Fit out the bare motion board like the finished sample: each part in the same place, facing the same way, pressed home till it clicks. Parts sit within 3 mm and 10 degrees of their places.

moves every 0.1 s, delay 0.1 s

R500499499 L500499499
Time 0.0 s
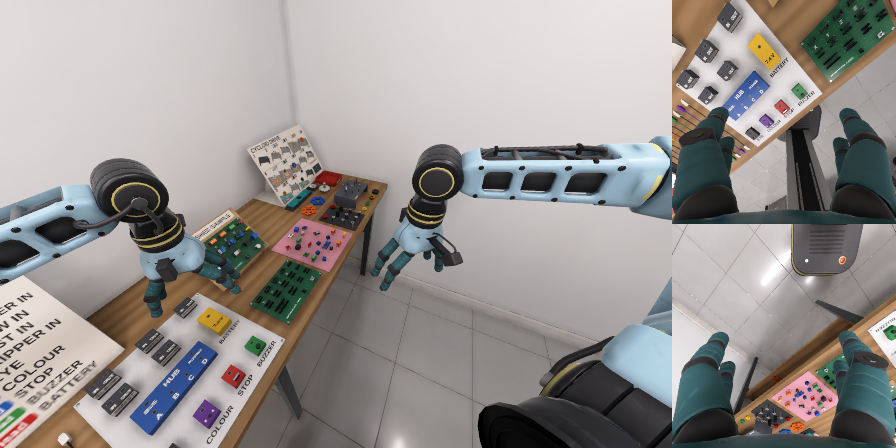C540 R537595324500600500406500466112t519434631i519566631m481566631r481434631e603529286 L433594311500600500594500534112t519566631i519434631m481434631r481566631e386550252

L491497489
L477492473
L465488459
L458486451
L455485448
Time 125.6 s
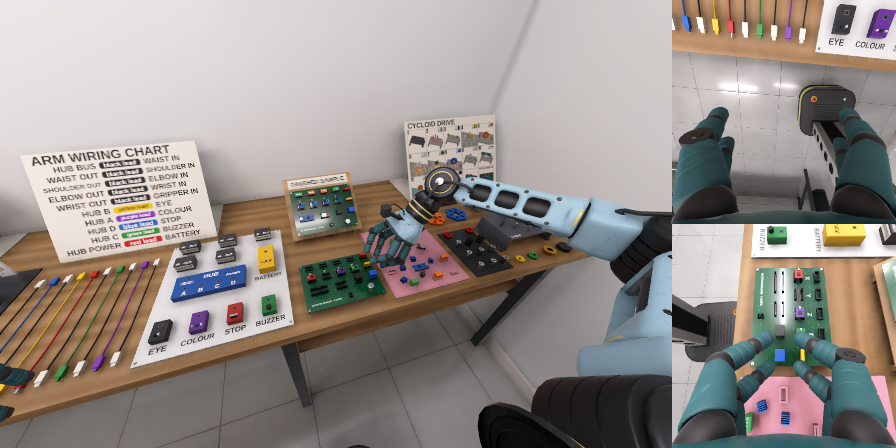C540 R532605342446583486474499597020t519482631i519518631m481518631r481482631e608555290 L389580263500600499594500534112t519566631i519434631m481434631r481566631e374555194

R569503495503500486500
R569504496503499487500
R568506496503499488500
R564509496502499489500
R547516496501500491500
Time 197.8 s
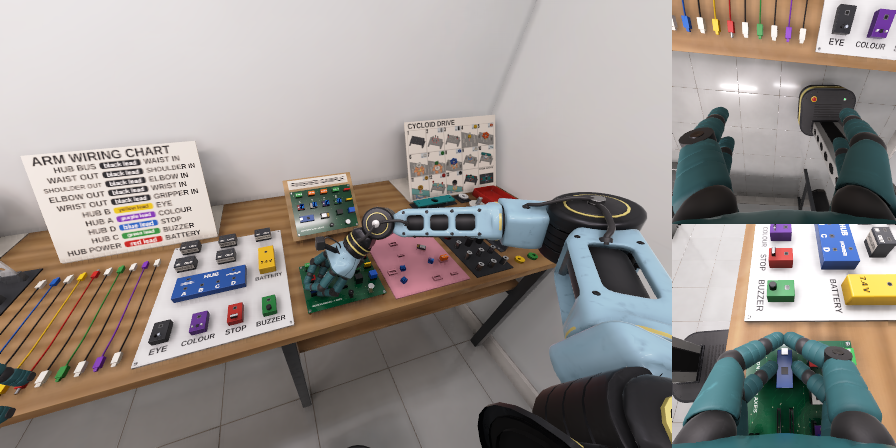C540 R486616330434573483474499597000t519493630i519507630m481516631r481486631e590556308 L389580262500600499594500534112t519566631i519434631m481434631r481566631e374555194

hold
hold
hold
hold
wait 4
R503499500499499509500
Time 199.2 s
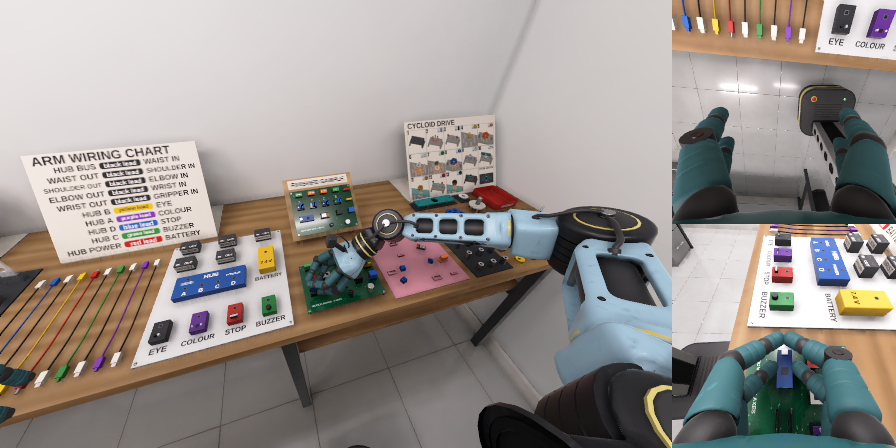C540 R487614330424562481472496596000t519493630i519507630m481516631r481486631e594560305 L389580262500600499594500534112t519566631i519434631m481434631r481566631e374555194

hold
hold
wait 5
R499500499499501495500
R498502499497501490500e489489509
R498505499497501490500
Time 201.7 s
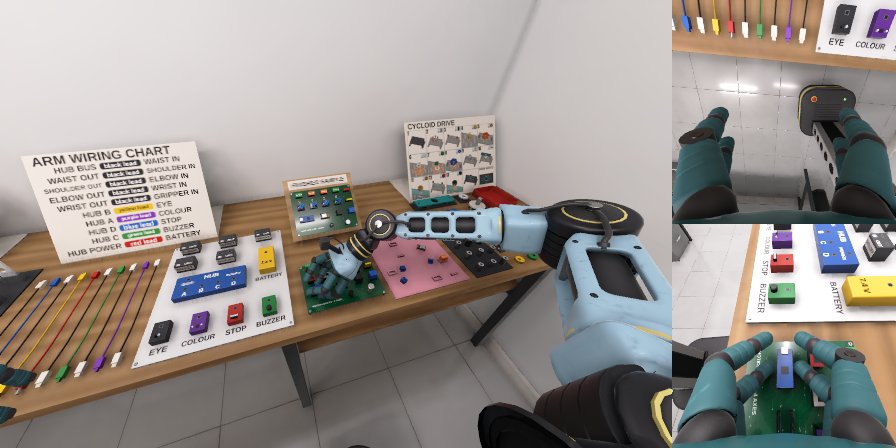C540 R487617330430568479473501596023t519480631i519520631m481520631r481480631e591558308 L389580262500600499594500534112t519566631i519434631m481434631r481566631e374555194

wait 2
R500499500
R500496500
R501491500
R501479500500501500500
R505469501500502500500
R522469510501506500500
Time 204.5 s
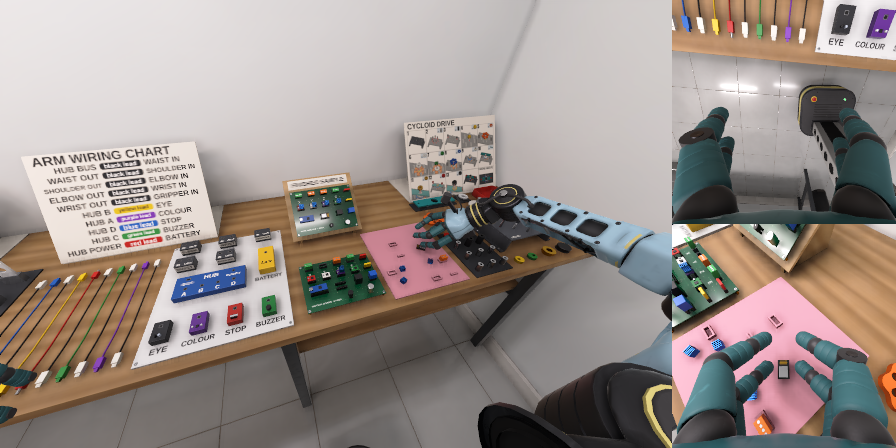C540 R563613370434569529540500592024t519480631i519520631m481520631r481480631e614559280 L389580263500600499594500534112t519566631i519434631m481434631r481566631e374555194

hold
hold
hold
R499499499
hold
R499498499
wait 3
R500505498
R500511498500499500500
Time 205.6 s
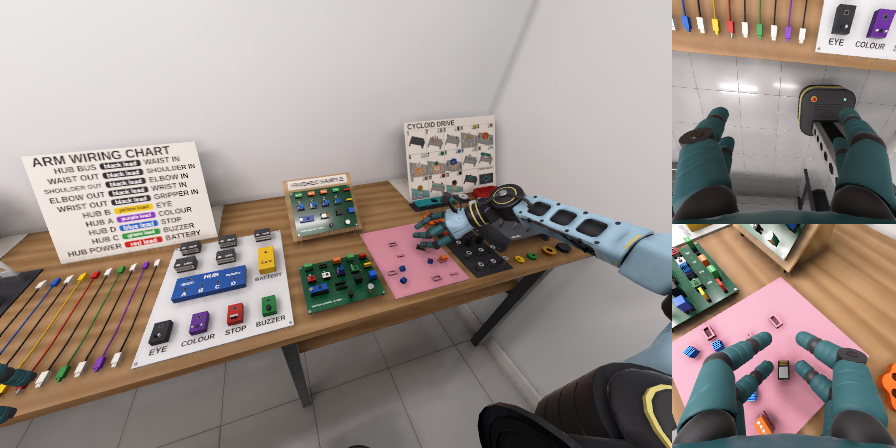C540 R563612370434569529540500592024t519480631i519520631m481520631r481480631e614559280 L389580263500600499594500534112t519566631i519434631m481434631r481566631e374555194

R500516498
R500518499
R499515499
R499511499
R500506499
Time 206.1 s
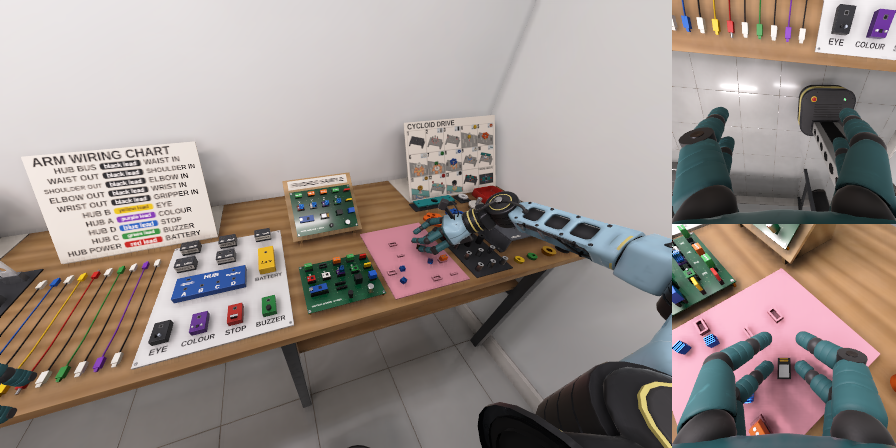C540 R563619369434569528539500592024t519480631i519520631m481520631r481480631e613560281 L389580263500600499594500534112t519566631i519434631m481434631r481566631e374555194

hold
hold
hold
R500500499t500505500i500495500m500495500r500505500
R500501499
Rt500505500i500495500m500495500r500505500
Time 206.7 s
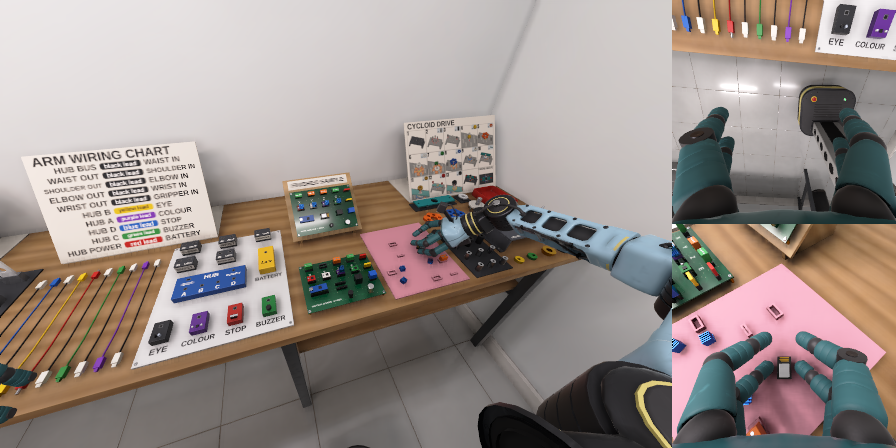C540 R563620369434569528539500592020t519482631i519518631m481519631r481482631e613560282 L389580263500600499594500534112t519566631i519434631m481434631r481566631e374555194

Rt500505500i500495500m500495500r500505500
Rt500505500i500495500m500494500r500506500
Rt500505500i500495500r500506500
Rt500506500i500495500m500498499r500501500
Rt500505500i500495500r500500499
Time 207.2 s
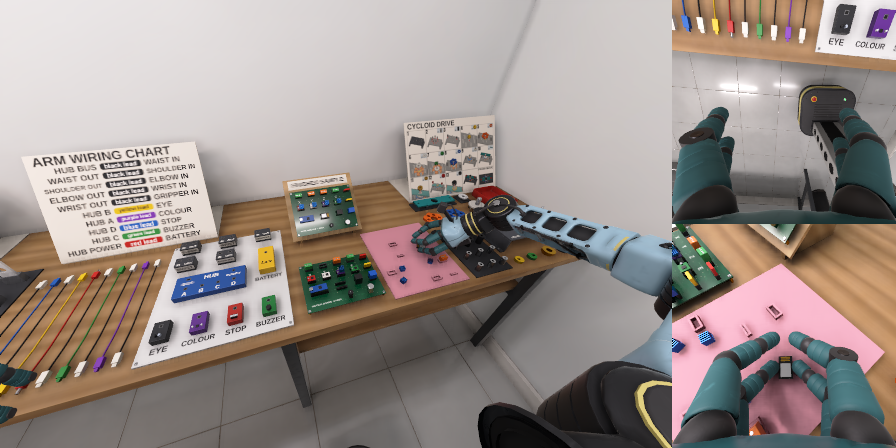C540 R563620370434569529539500592004t519490631i519511631m481517632r481487632e613560282 L389580263500600499594500534112t519566631i519434631m481434631r481566631e374555194

Rt500505500i500495500
Ri500495500
Rt500503498i500496498m500493498r500507498
R500500498t500506496i500491495m500488496r500512496
R500498498t500502498i500496497m500492498r500507498
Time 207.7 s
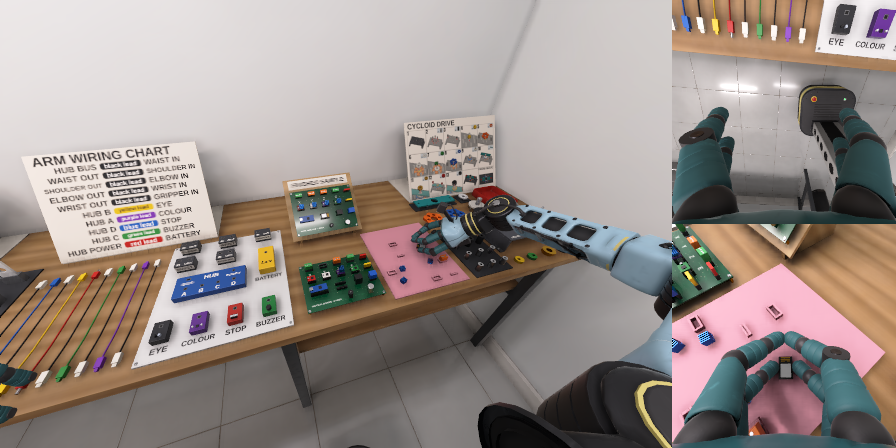C540 R563620370434569529539500592000t519494631i519507631m481517631r481487631e613560282 L389580263500600499594500534112t519566631i519434631m481434631r481566631e374555194

R500496498t500502499
R500492499
R499487499500501500500
R498477500498505495500r500506498
R495469499495510490500
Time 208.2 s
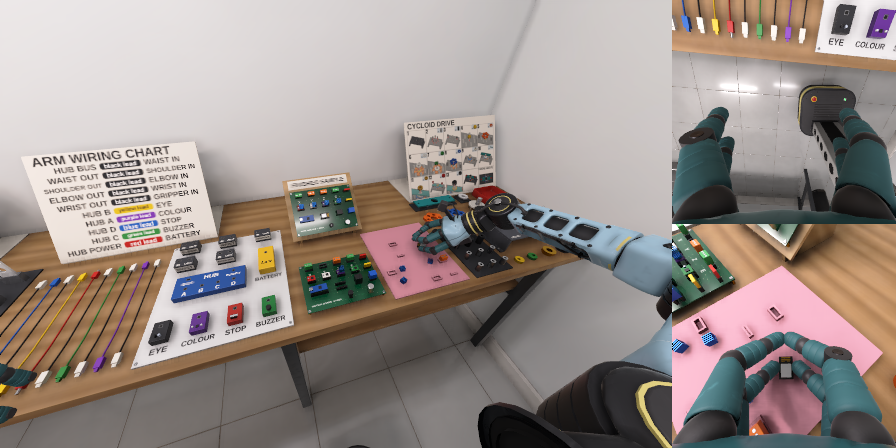C540 R563617369434570529540500592000t519494631i519507630m481517632r481488631e614560280 L389580263500600499594500534112t519566631i519434631m481434631r481566631e374555194

R487468496491518484500
R477472492488525481500
R469481489486531480500t500502499i500497499
R465489487486536482500
R464494485487539485500
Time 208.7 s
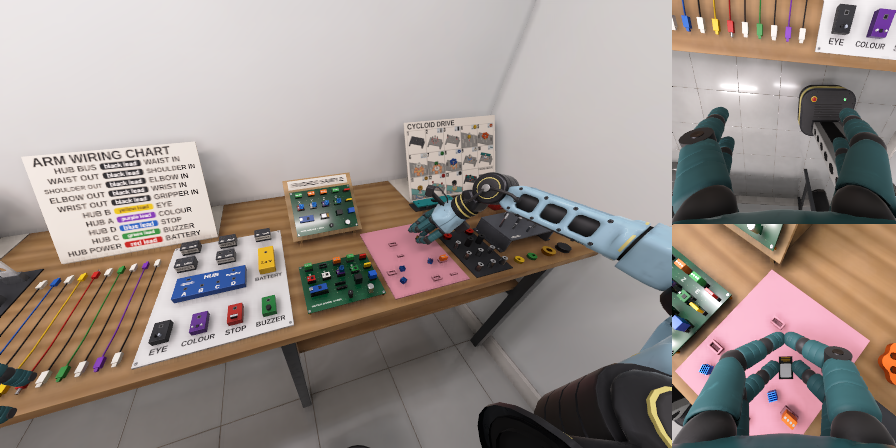C540 R556608367460586531564502577000t519494631i519507631m481516632r481488631e612558283 L389580263500600499594500534112t519566631i519434631m481434631r481566631e374555194

R464496484489541489500
R465496483491543493500
R466497482493544496500e477494529
R467497481495544498500e476493529
R468498480497544499500e475493528
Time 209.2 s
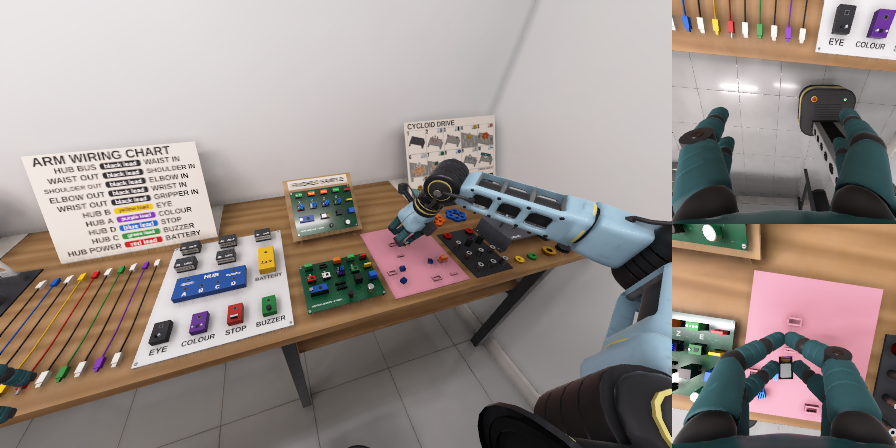C540 R542607361490594531595501530000t519494630i519507631m481516632r481488631e605556294 L389581263500600499594500534112t519566631i519434631m481434631r481566631e374555194

R469499479499545500500e472493528
R470499478500545500500e470495528
R469499478502545500500e465495529
R469500477503545499500
R467501476505544498500
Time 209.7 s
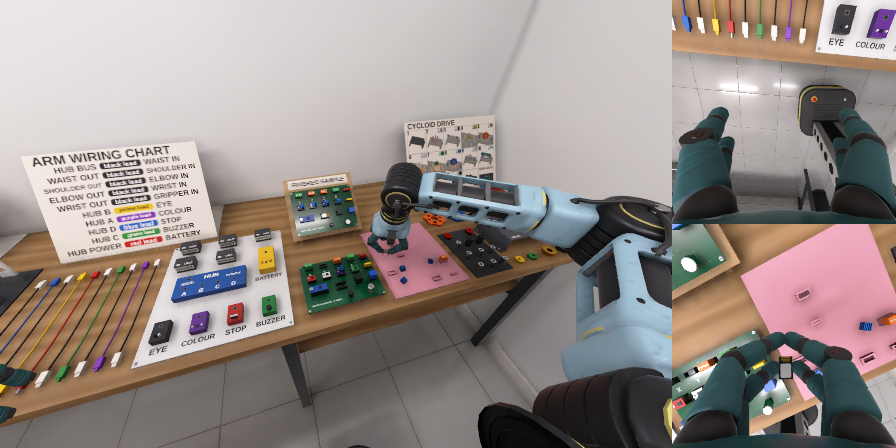C540 R530606353510595531595500469000t519494630i519507631m481516632r481488631e593554306 L389580262500600499594500534112t519566631i519434631m481434631r481566631e374555194

R466501474507543496500
R464501473510542492500e438493529
R463501472512540489500e427484526
R461501472513538484500e415474520
R461501473514535481500e406471511
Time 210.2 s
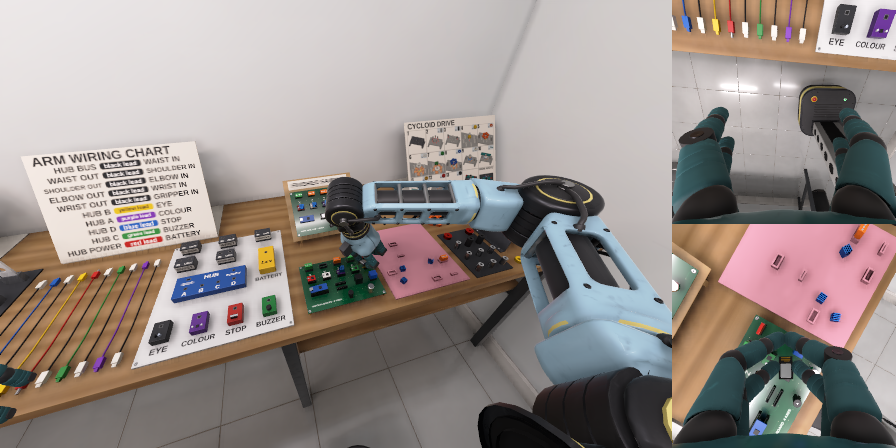C540 R516607343536589528562500422000t519494630i519507631m481516632r481488631e568550317 L389581262500600499594500534112t519566631i519434631m481434631r481566631e374555194

R466508477513530479500e407478502
R474515483511525479500e416487494
R485521489508518484500e437496492
R493521494505511490500e458498492
R498515498e477500495
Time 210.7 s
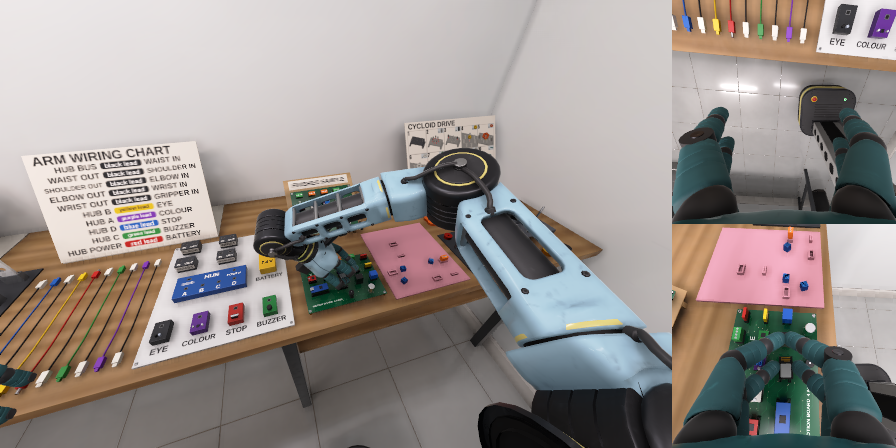C540 R506612336567571521529500404000t519494630i519507631m481516632r481488631e539544317 L390581262500600499594500534112t519566631i519434631m481434631r481566631e375555194

R500508499501502499500e489499497
hold
hold
hold
hold
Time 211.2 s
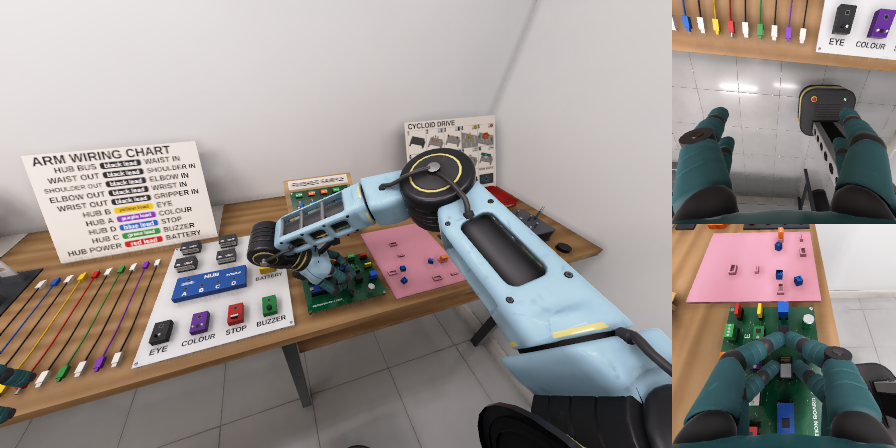C540 R505615335570569519526501404000t519494630i519507631m481516632r481488631e536544316 L390580262500600499594500534112t519566631i519434631m481434631r481566631e375555194

hold
hold
R503500500
hold
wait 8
R500500499502501498500
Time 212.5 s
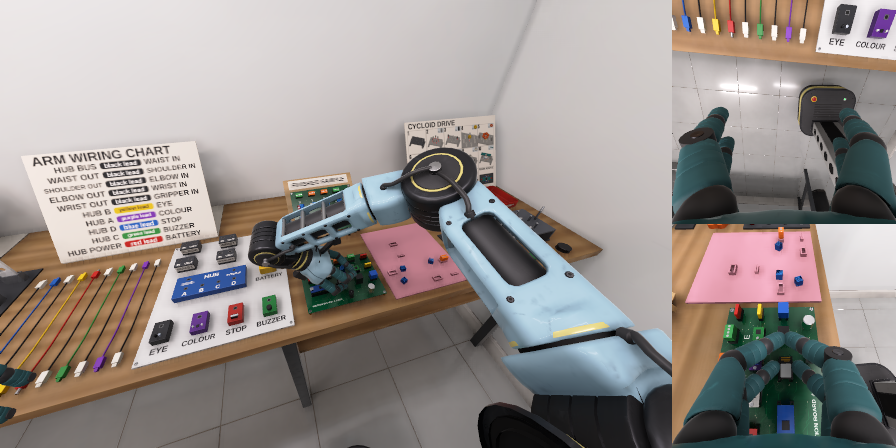C540 R506615335570569519527500404000t519494630i519507631m481516632r481488631e536544316 L390580262500600499594500534112t519566631i519434631m481434631r481566631e375555194

R498501498503502496500e486500496
R498502498503502496500
R499502499e488495495
R501503500
hold
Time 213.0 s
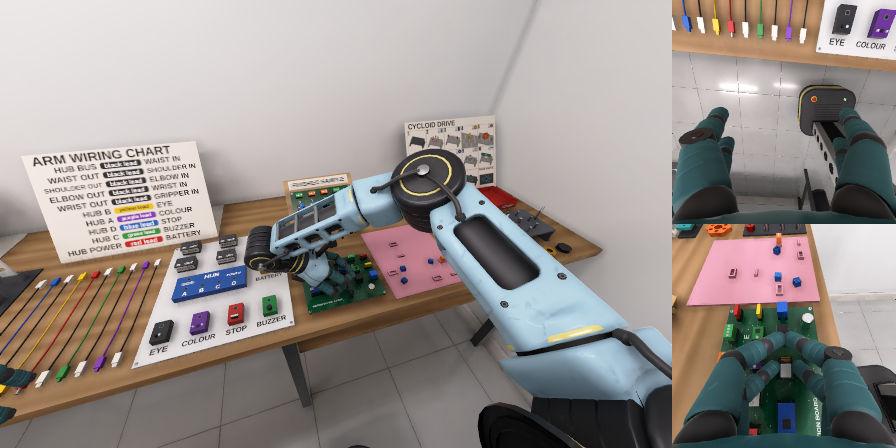C540 R505615335573566520525502403000t519494630i519507631m481516632r481488631e532543315 L390581262500600499594500534112t519566631i519434631m481434631r481566631e375555194

R501502499
R501501499
hold
hold
hold
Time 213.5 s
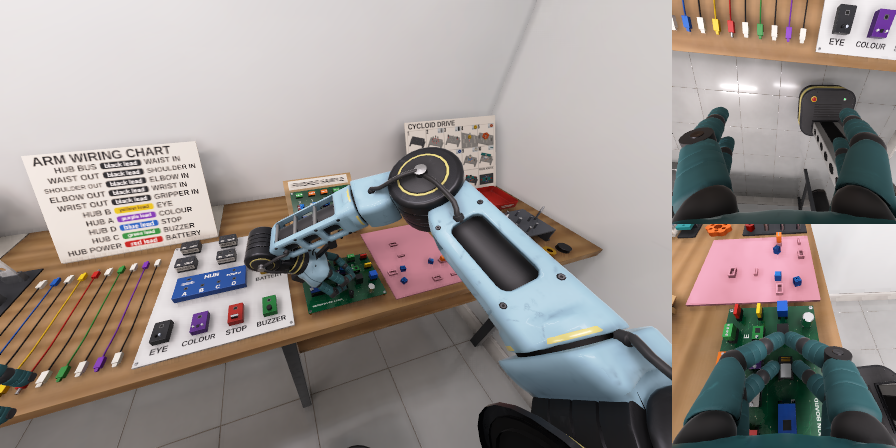C540 R505616335573566520525502403000t519494630i519507631m481516632r481488631e532543315 L390581262500600499594500534112t519566631i519434631m481434631r481566631e375555194

hold
Rt500498500i500500499m500496498r500503498
Rt500492500i500507500m500500499r500497499
Rt500487501i500511501m500503500r500494500
Ri500511501m500503500r500494500
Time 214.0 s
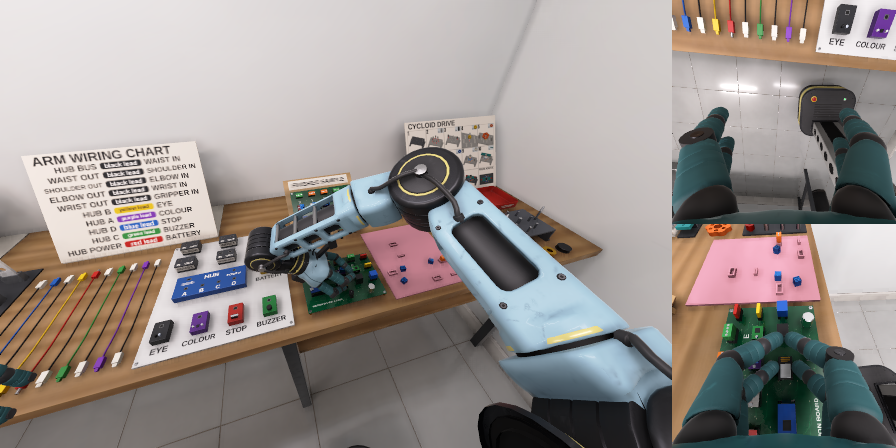C540 R505616335573566520525502403008t519488631i519512631m481517631r481485631e532543315 L390581262500600499594500534112t519566631i519434631m481434631r481566631e375555194

Rm500503500r500495500
hold
Rr500499500
hold
R501499499
R501498498m500499500
R501496498
R502493498
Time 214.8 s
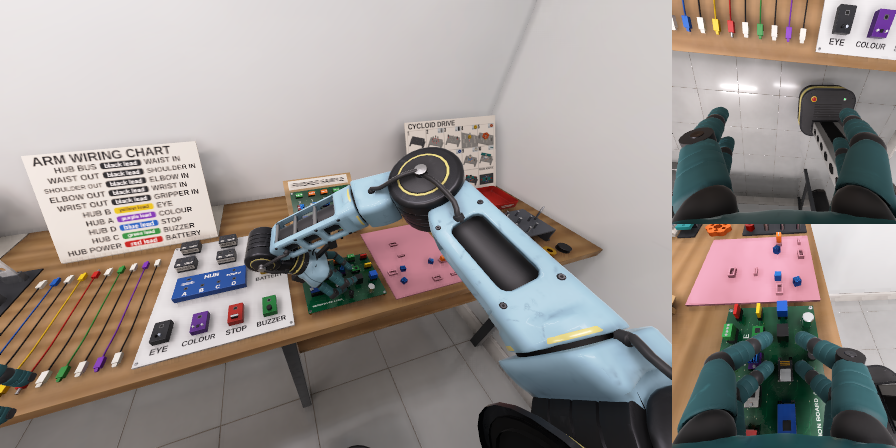C540 R505616335573566520525502403022t519481631i519519631m481520631r481480631e532543315 L390581262500600499594500534112t519566631i519434631m481434631r481566631e375555194

R502490499
R501487499
R501484500
R501483500
R501487499
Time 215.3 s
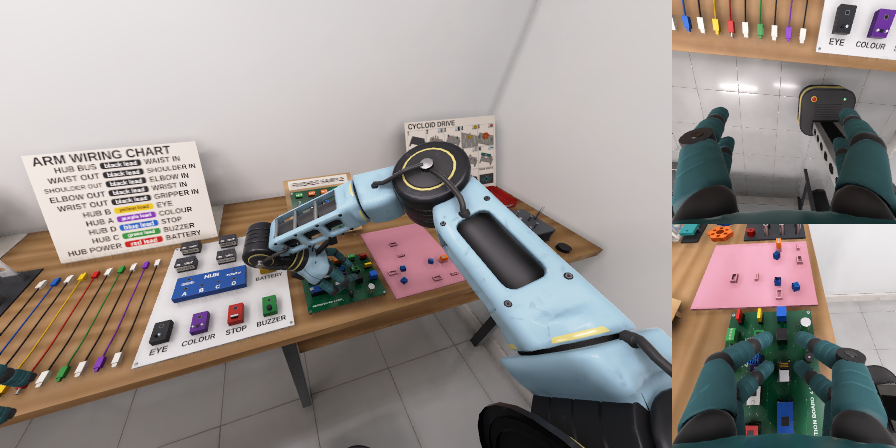C540 R505611335572566520525502403022t519481631i519519631m481519631r481480631e533540315 L390581262500600499594500534112t519566631i519434631m481434631r481566631e375555194

hold
hold
hold
hold
R498500499498500507500t500506500i500494500m500495500r500505500
R493501498495500517500
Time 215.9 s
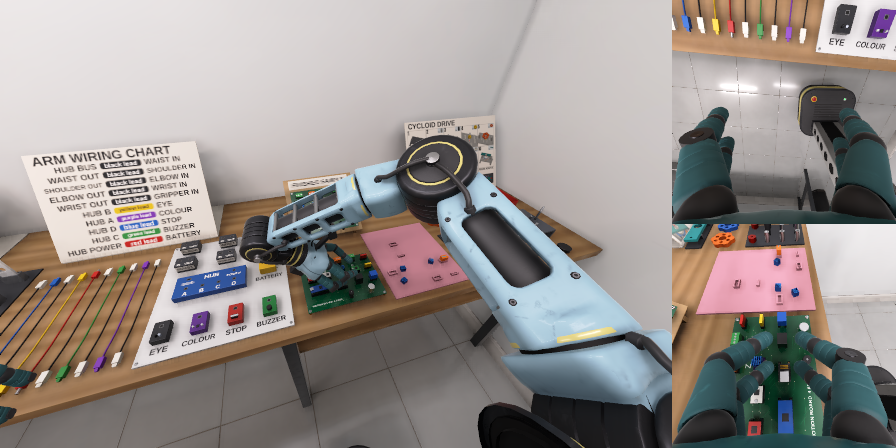C540 R505609335573566520525502403022t519481631i519519631m481519631r481481631e534539314 L390581262500600499594500534112t519566631i519434631m481434631r481566631e375555194

R487503496491499531500t500506500m500495500
R481505494488499543500t500506500i500494500m500495500r500505500
R476506493485498550500t500506500i500494500m500495500r500505500
R473507492485499553500t500506500i500494500m500495500r500505500
R476506493486499547500t500506500i500494500m500495500r500505500
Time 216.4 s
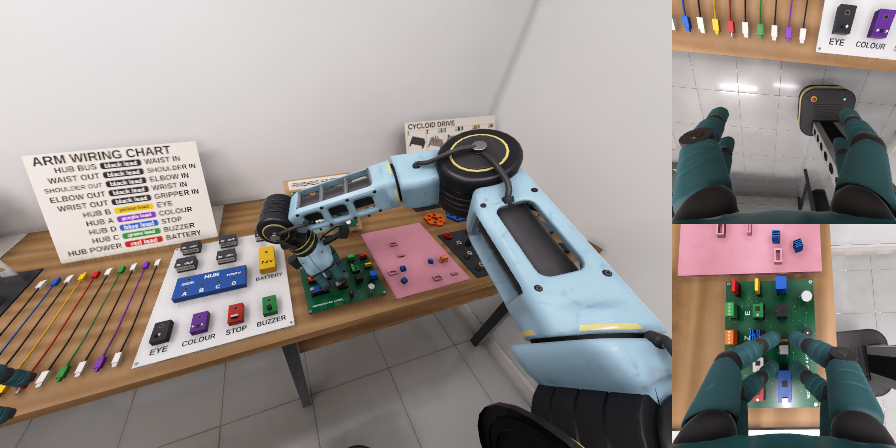C540 R496612332526596508526501403002t519492632i519510631m481511631r481488631e554539317 L390580262500600500594500534112t519566631i519434631m481434631r481566631e374555194

R481505495489500537500i500494500m500495500r500505500
R488505497493500524500m500495500r500505500
R494505498t500502499m500496500r500505500
R498506498t500505498i500493497m500495498r500504498
R500506499t500504498m500496498r500503498
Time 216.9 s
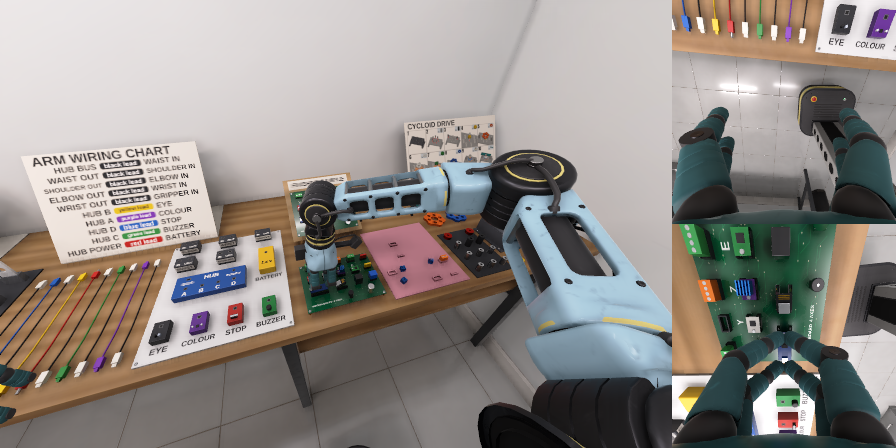C540 R490614331494600499526500403000t519494632i519507633m481507632r481493632e567545317 L389580262500600499594500534112t519566631i519434631m481434631r481566631e374555194

R501507499t500504498i500494497
R501508499t500504498i500493497m500496498r500504498
R502510499t500505498m500496498r500505498
R501511500
R501513500t500516492i500477487m500480489r500521489
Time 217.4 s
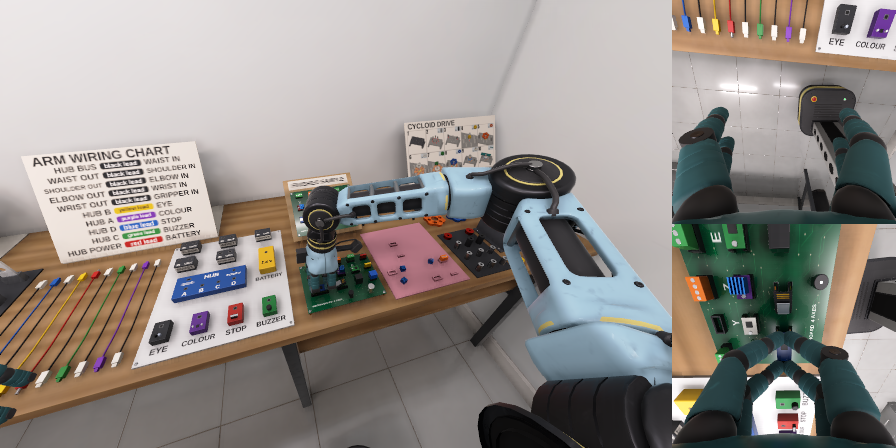C540 R489617331492600499526501403000t519494632i519506632m481505630r481493631e567546317 L389580262500600500594500534112t519566631i519434631m481434631r481566631e374555194

R501513500t500526483i500463472m500467475r500535475e497502501
Rt500531477i500457462m500461466r500541465
R501508501
R501503501i500458463m500462467
R501496501r500539466
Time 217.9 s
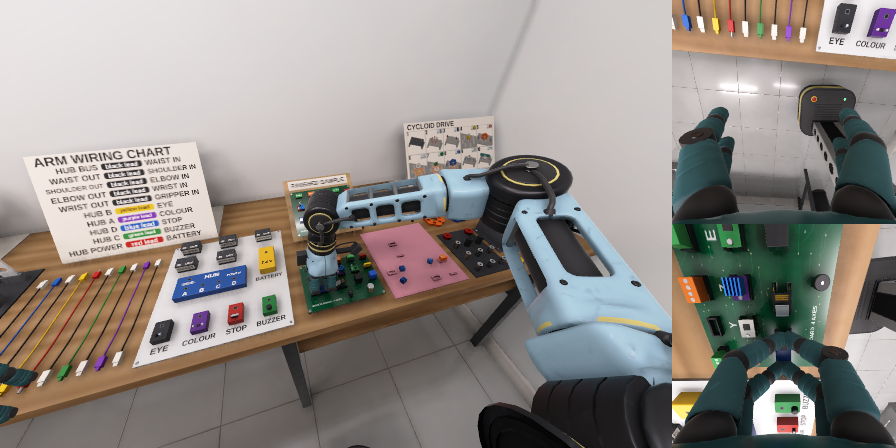C540 R489618331493600499526501403000t519496630i519505631m481504630r481495630e566546318 L389581263500600500594500534112t519566631i519434631m481434631r481566631e374555195

R501491501t500530479
R501486501501498500500
R503485501502493499500m500461466
R506489502503486496500t500528479
R510493505506473492500
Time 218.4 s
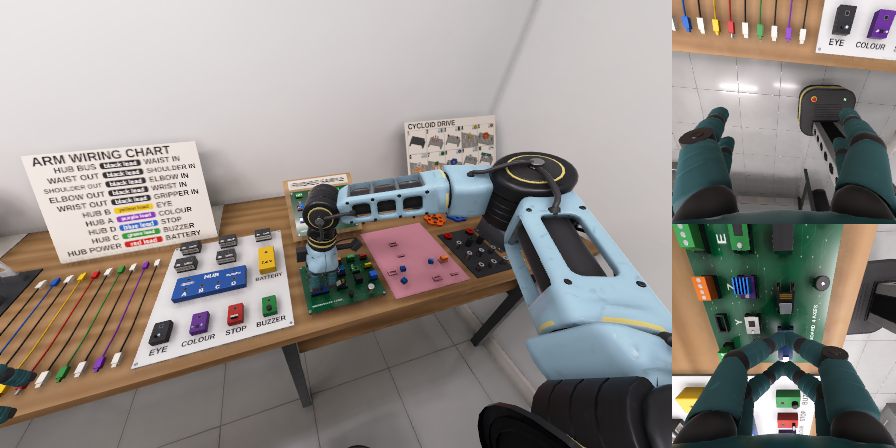C540 R490614331494600499532501405000t519496630i519505631m481504630r481495630e567544317 L389581262500600500594500534112t519566631i519434631m481434631r481566631e374555194

R513495509510461489500
R516496510515449487500
R519497510519441488500t500524484i500463471m500467474r500533474e506490496
R521496509522437490500t500518488i500471479m500474482r500525482e521489492
R522496508524436493500t500512493i500479487m500483489r500517489e535492488
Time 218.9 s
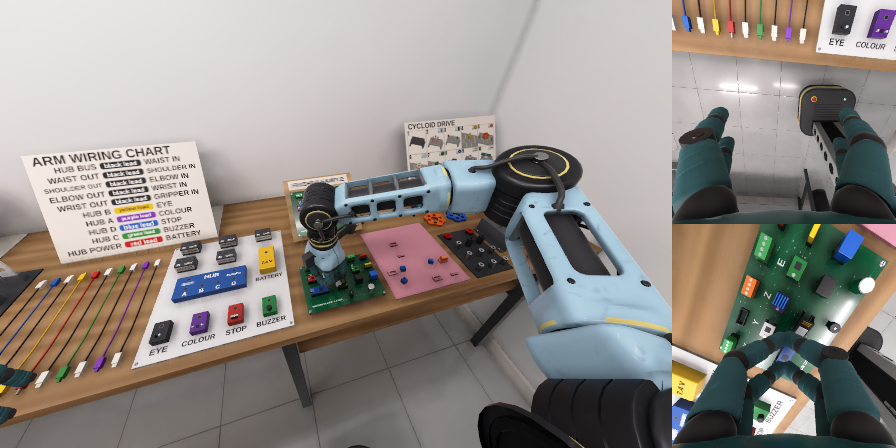C540 R496613335504599516579507440000t518496630i519505631m481504630r481495630e569541315 L390581262500600499594500534112t519566631i519434631m481434631r481566631e375555193

R522497506524439497500t500505496i500489493m500492495r500507495
R520497504521445501500t500500499i500497498m500501499r500500499
R516498502517457503500i500497498r500500499
R512499500512469503500t500501499i500497498
R507501500507481502500i500497498
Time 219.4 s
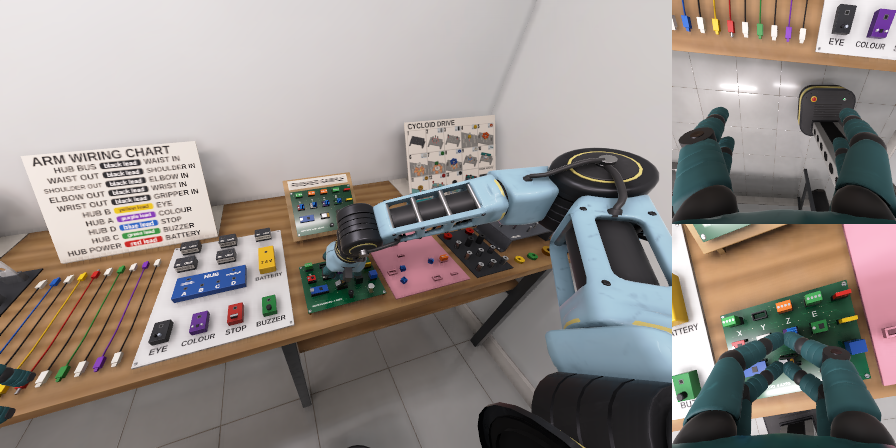C540 R503612338481589542598512518000t519493630i519506631m481506629r481492630e587543308 L389580262500600500594500534112t519566631i519434631m481434631r481566631e374555194

R504504499
R502506500
R501507499t500498501i500502501m500503502r500498501
R501507499m500502502r500499501
R501507499
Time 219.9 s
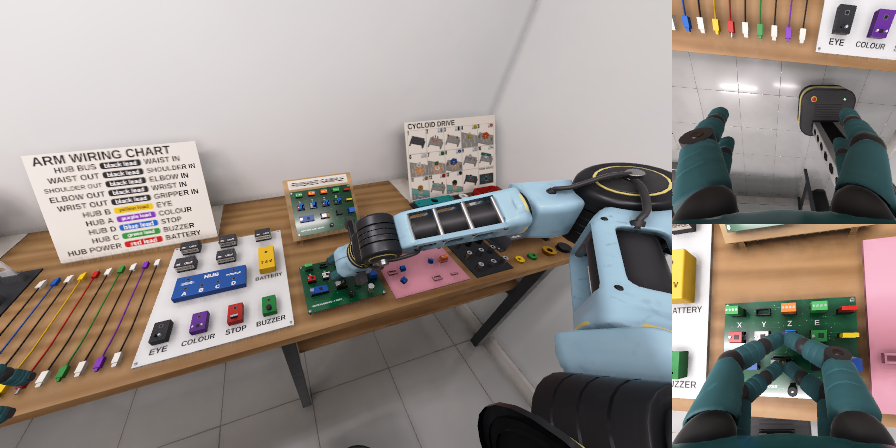C540 R504613338477588542596512526000t519493630i519507631m481507630r481492630e590545307 L389580262500600499594500534112t519566631i519434631m481434631r481566631e374555194

R500509501t500500501i500500501m500499501r500501501
R500512502t500501498i500495497m500495497r500504498
R499513503t500503497i500494496m500493496r500505497
R500515503t500504498i500493496m500492496r500505498
Rt500501500i500498499m500496498r500501500
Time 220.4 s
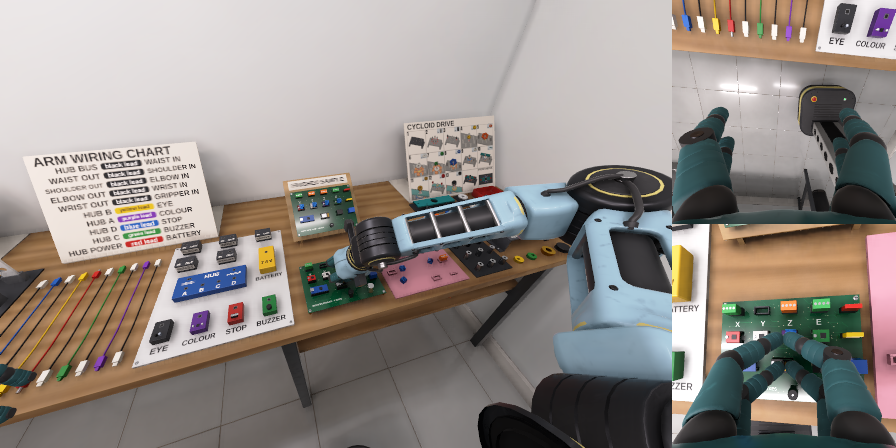C540 R503616339477588542596513526000t519493629i519505629m481509631r481495627e589546309 L389580263500600500594500534112t519566631i519434631m481434631r481566631e374555195

R501507501m500495498r500499502
R502501500m500494498e499497500
R503494498r500499503
R502486498
R502479498m500494498
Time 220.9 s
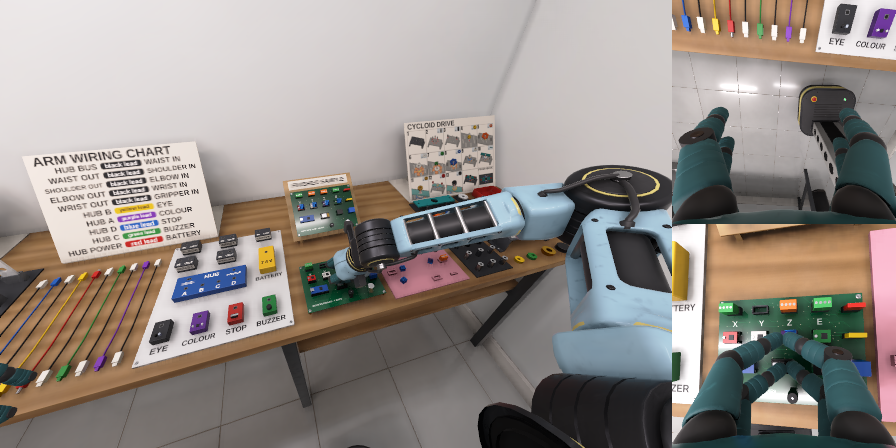C540 R504615338477588542596512526000t519492630i519506630m481508630r481494629e589545307 L389581263500600499594500534112t519566631i519434631m481434631r481566631e374555194

R501481498r500502500
hold
hold
Rt500502500
hold
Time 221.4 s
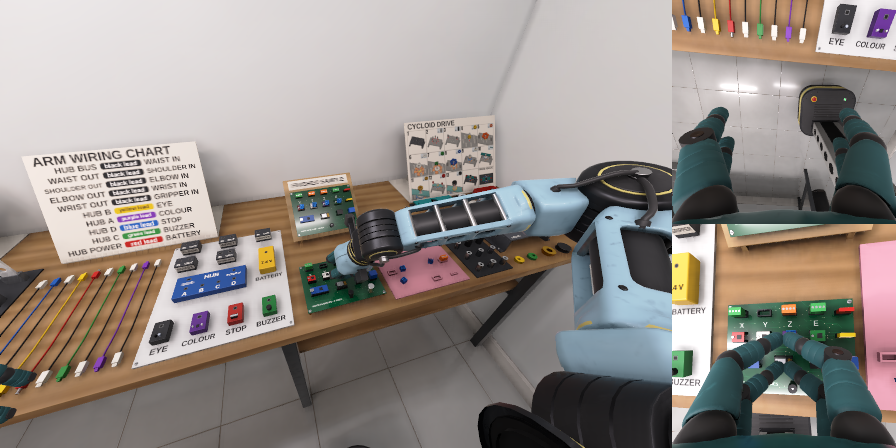C540 R504611338477588542596512526000t519492630i519506630m481506630r481493630e590544307 L389580263500600499594500534112t519566631i519434631m481434631r481566631e374555194

Ri500497499
R502498499m500497499
R509493500501498500500t500499500i500501500m500501500r500499500
R519487501501496499500t500493501i500507501m500507501r500494501
R538486503503492498500t500490501i500511501m500511501r500490501
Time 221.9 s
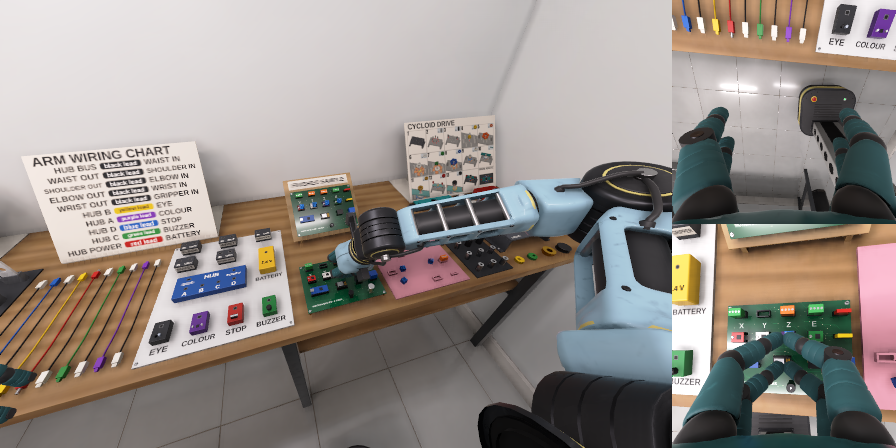C540 R506609338477587543595512528000t519491631i519508630m481508630r481492630e593544305 L389581262500600499594500534112t519566631i519434631m481434631r481566631e374555194

R554489505504489497500i500510501r500490501
R566494505505485496500t500495500
R570498505506483495500r500497500
R571502505506483495500
R567506505506485496500e532544431
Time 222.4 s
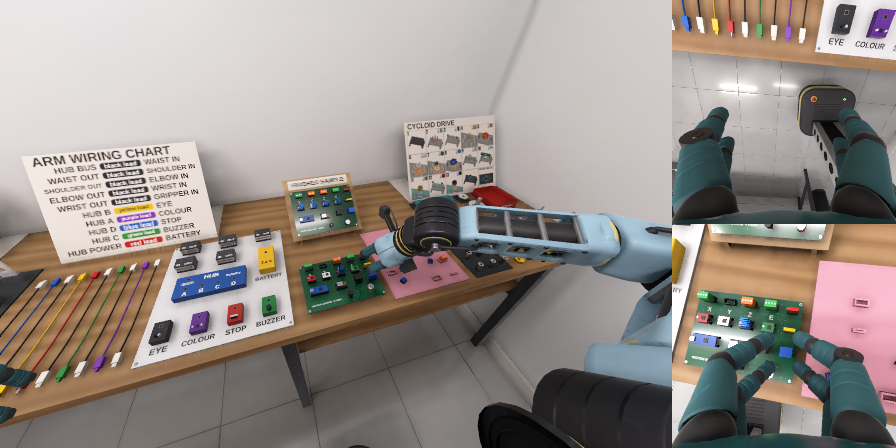C540 R532606341472585544587504548019t519482631i519517631m481517631r481483631e613557282 L389580263500600500594500534112t519566631i519434631m481434631r481566631e374555194

R551516504504488497500e519533448
R532523502503492498500
R515521500
hold
hold
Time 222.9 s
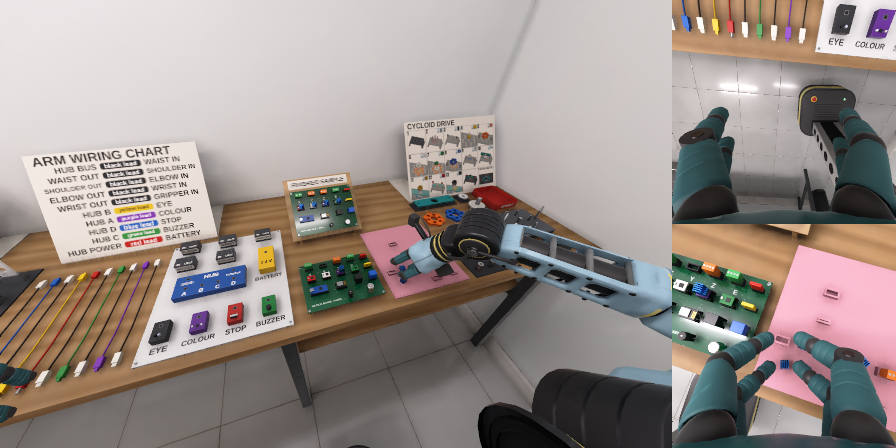C540 R543613341470585544583501556019t519482631i519518631m481518631r481483631e618566268 L389580263500600499594500534112t519566631i519434631m481434631r481566631e374555194

hold
R501500499
hold
R501501500
R500505500500501499500
R500511499
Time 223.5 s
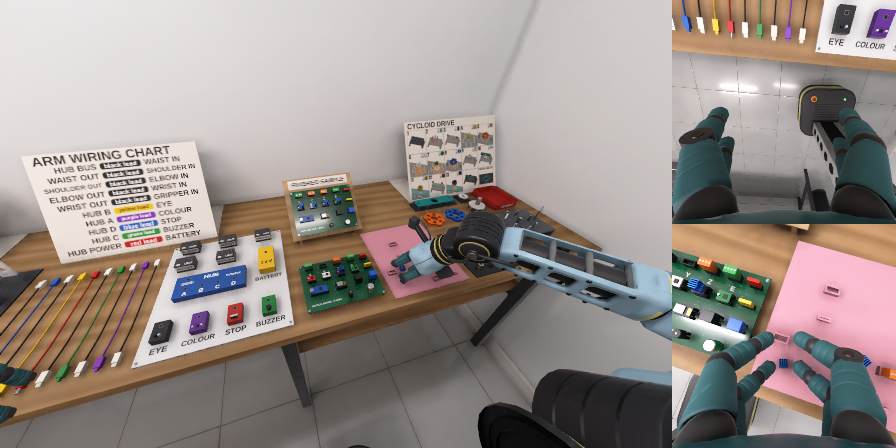C540 R543614342470585544583500556019t519482631i519518631m481518631r481483631e618566268 L389580263500600499594500534112t519566631i519434631m481434631r481566631e374555194

R500515499501501500500
R500516499501501500500e500495502
R500514499
R500510499
R500506499
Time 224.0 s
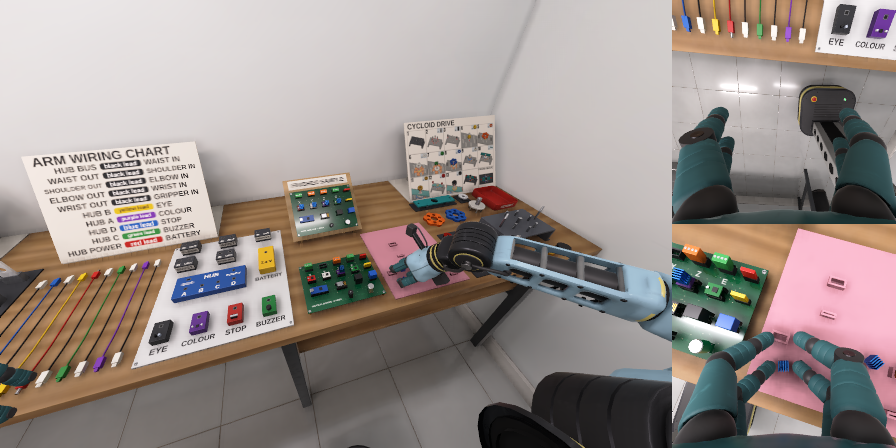C540 R543620342471585545584500555019t519482631i519518631m481518631r481483631e618565269 L389581263500600499594500534112t519566631i519434631m481434631r481566631e374555194

hold
R501501499
hold
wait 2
R500500499t500505500i500495500m500495500r500506500
hold
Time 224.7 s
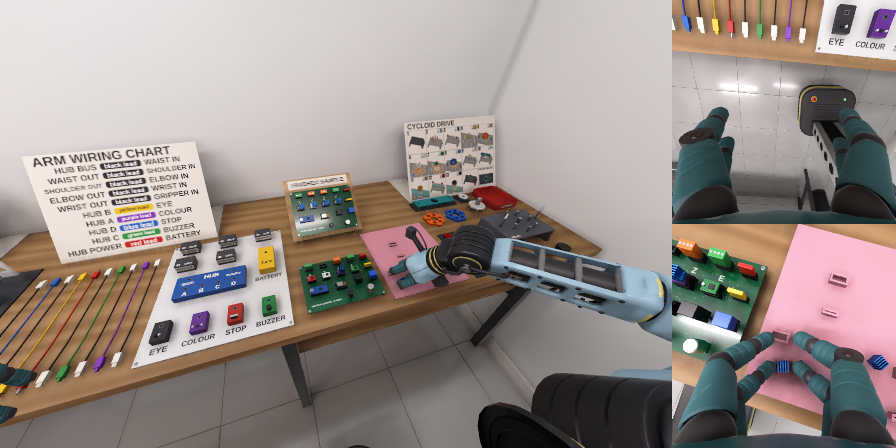C540 R543620341471585545584500555015t519484631i519516631m481516631r481484631e618564269 L389581263500600499594500534112t519566631i519434631m481434631r481566631e374555194

Rt500505500i500495500m500495500
Rt500506500i500495500m500495500r500506500
Rt500505500i500495500m500499500r500501500
Rt500506500i500495500
R501501500t500506500i500495500m500500499r500501499
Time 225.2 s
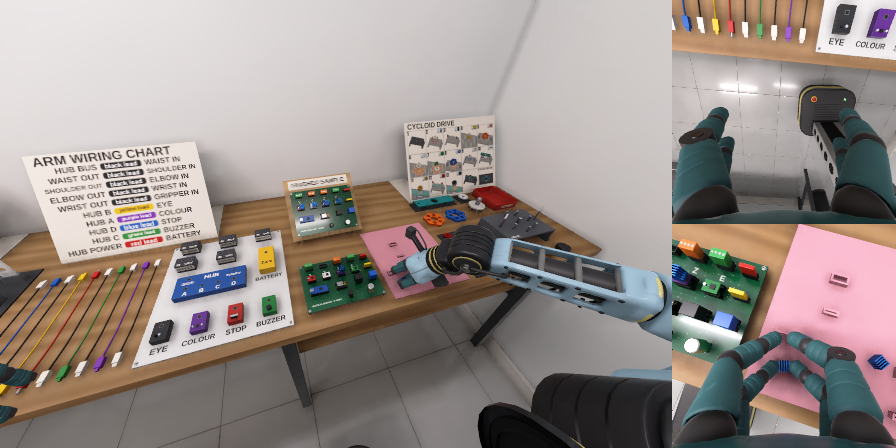C540 R543620341471585545584500555000t519493631i519509631m481514632r481486632e618564269 L389581263500600499594500534112t519566631i519434631m481434631r481566631e374555194

Ri500495500
Rt500502499i500496498m500493498r500508498
Rt500501498i500496497r500508497
Ri500496497m500493498
hold
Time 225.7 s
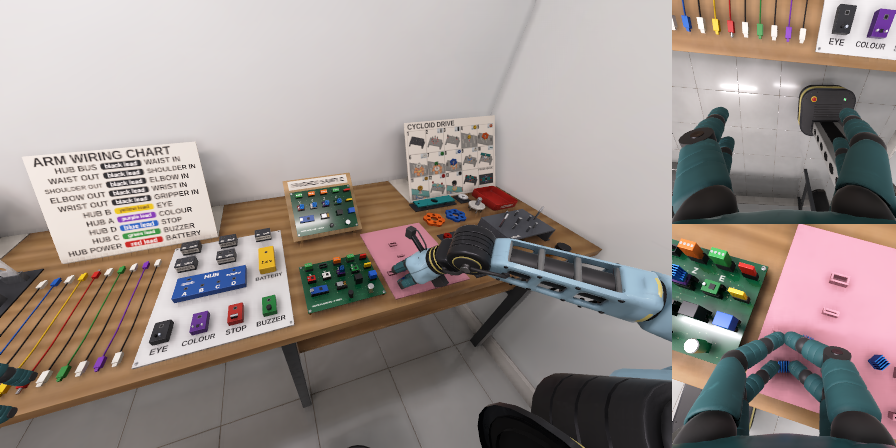C540 R543620342471585545584500555000t519494631i519507630m481513631r481487631e618564269 L389581263500600499594500534112t519566631i519434631m481434631r481566631e374555194

Rt500502499
Rr500507498
R501499500
R501497500
R500493499
R500489499
R499480499500498500500
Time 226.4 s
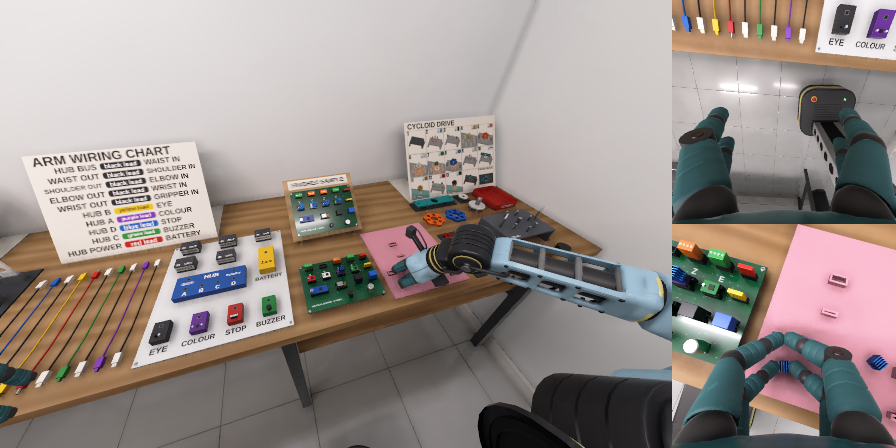C540 R543619341471585545584500555000t519494631i519507630m481513631r481487632e618564269 L389580263500600499594500534112t519566631i519434631m481434631r481566631e374555194

R499468499500494500500
R488465498500488500500
R471470498500481500500
R455480498500475500500
R446488498500471500500
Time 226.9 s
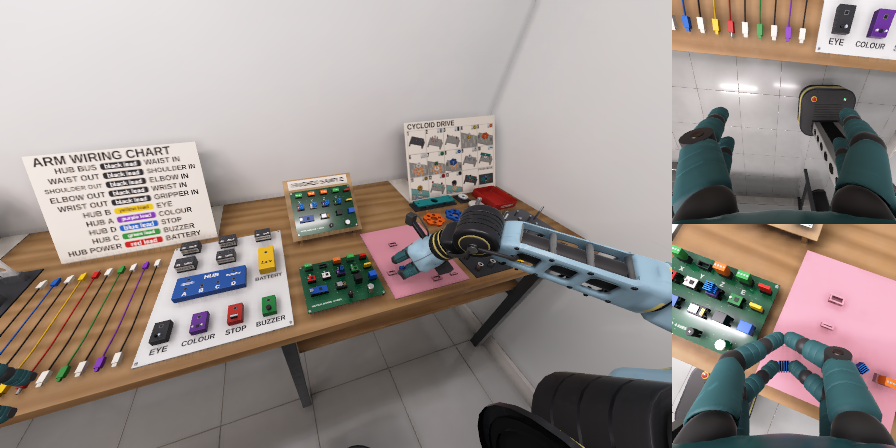C540 R535608341464585539573499569000t519494631i519507630m481513631r481487632e616562274 L389580263500600499594500534112t519566631i519434631m481434631r481566631e374555194

R443492497500468500500
R443495496500466501500
R444497496500465501500
R444498496500465501500e466477544
R445500496500465501500e461478543
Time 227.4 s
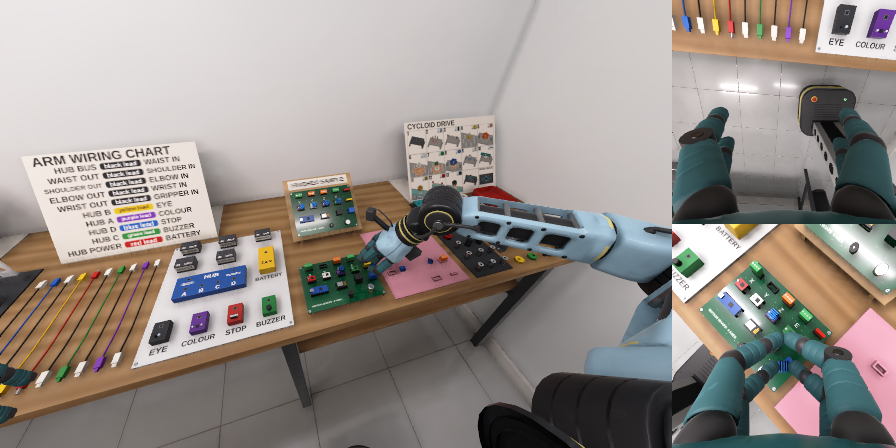C540 R513606340451585518534500594000t519494631i519507630m481513631r481487632e606553293 L389580263500600499594500534112t519566631i519434631m481434631r481566631e374555194

R445501496500466501500
R444502496500467501500
R442503496500468501500
R445506496500471501500
R452511497500476501500
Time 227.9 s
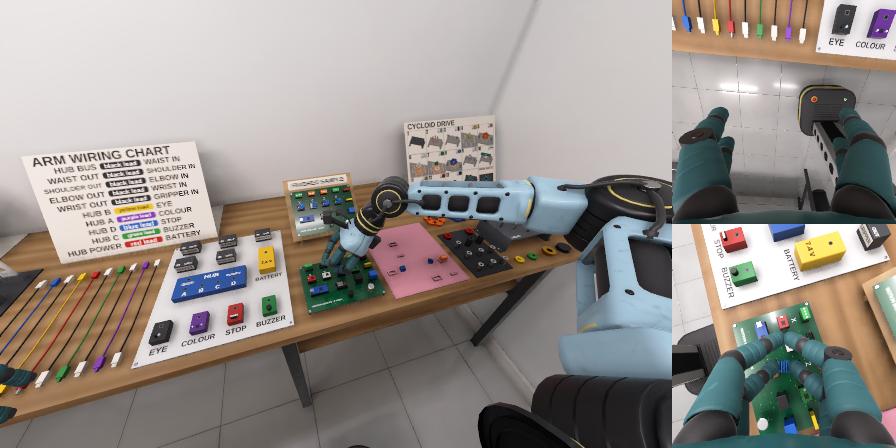C540 R490607339448585494490500599000t519494631i519507630m481513631r481487632e587547309 L389580262500600499594500534112t519566631i519434631m481434631r481566631e374555194

R466516497501482501500
R481520498
R492518498501494501500
R498511499500498501500
hold
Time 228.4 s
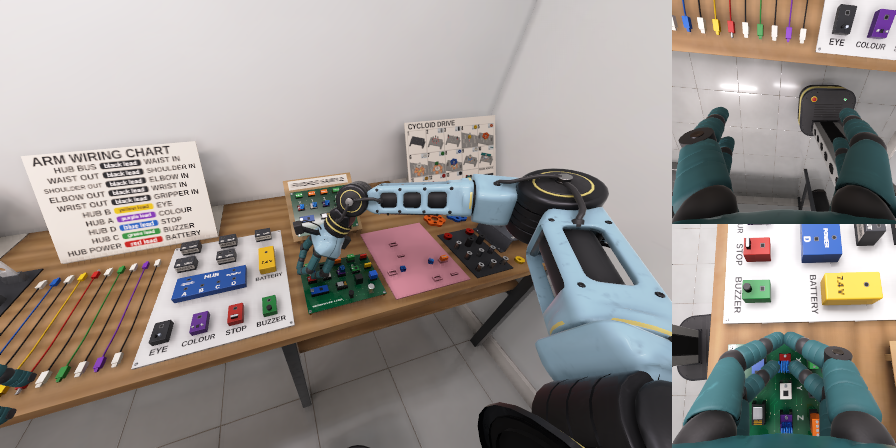C540 R481613338449585486474500596000t519494631i519507630m481513631r481487632e578551314 L389580262500600500594500534112t519566631i519434631m481434631r481566631e374555194

hold
hold
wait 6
R501501500
R501502500500501500500
R501503500
